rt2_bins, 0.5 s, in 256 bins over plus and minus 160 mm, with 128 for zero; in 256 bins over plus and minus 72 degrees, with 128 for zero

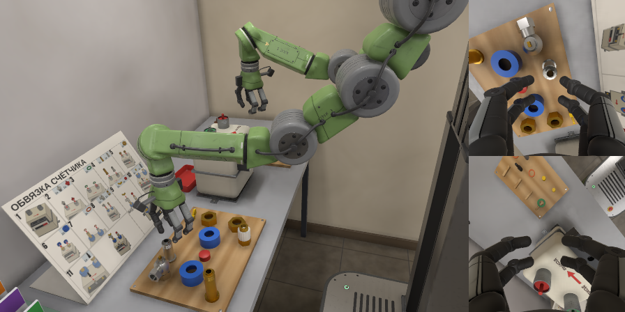R 529 -189 952, 6 -11 -99, -73 67 -12, 42, tips 18 -29 130, 18 29 131, -18 29 131, -18 -29 131. L 584 314 800, 0 0 -100, 94 -34 0, 40, tips 18 28 146, 18 -28 147, -18 -28 146, -18 28 146. Base. Camera 147 891 1370, 35 -81 -46, -93 -36 -7

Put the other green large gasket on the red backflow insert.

0 115 72 56 143 120 88 170 128 128 128 128 128 128 128 128 128 128 128 128 128 128 128 128 128 128 174 128 128 128 128 128 128 128 128 128 128 128 128 128 128 128
